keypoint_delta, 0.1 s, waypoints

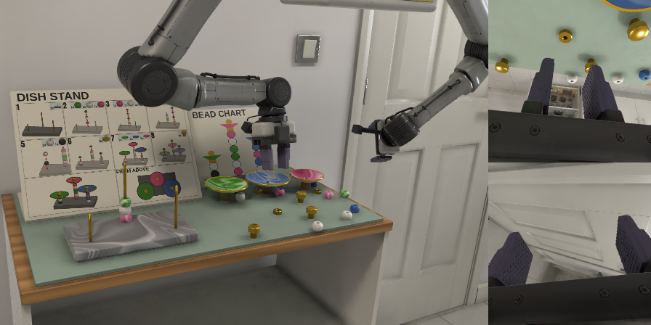R 432 379 1521, -12 47 88, -6 -88 46, 94. L 97 360 1180, 11 97 -22, 88 0 47, 34. Base. Camera 1304, 2 29 96, 100 -5 0

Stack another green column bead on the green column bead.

R501500500 L617532543486505530486506530 B500500500
